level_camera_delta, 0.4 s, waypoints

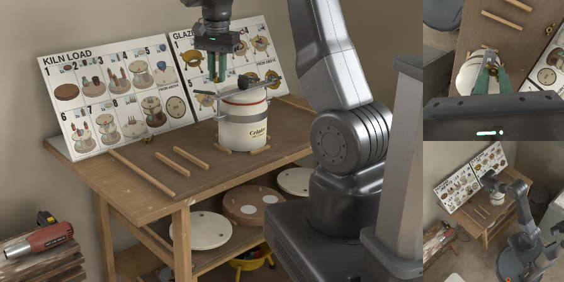R 10 428 1309, 0 100 0, -90 0 44, 17. Base. Camera 1473, 0 43 90, 100 1 0

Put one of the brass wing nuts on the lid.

R501502503500500500484 B500500500
